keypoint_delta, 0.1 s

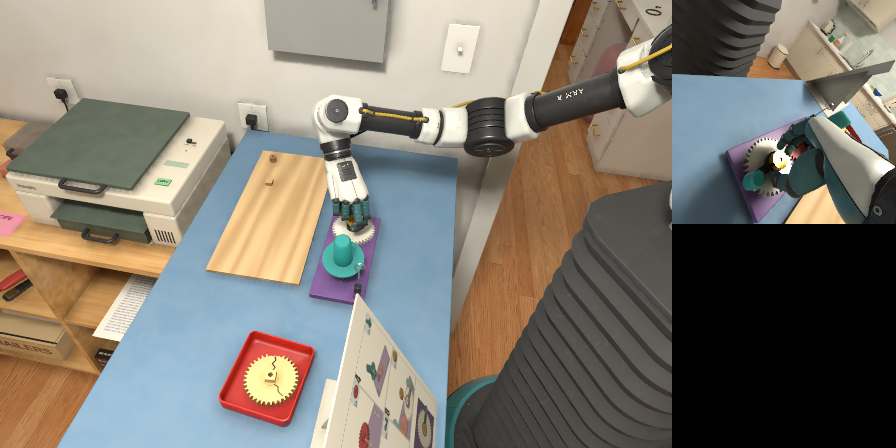R 51 726 735, 1 100 -4, 36 -4 -93, 32, tips 14 24 124, 24 71 126, 6 70 125, -10 41 66, -21 39 60. Base. Camera 783, 1 71 70, 100 -2 0

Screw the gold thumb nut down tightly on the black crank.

R500500500505500491497500507t501505500i500494500m501495500l500500499 B500500500
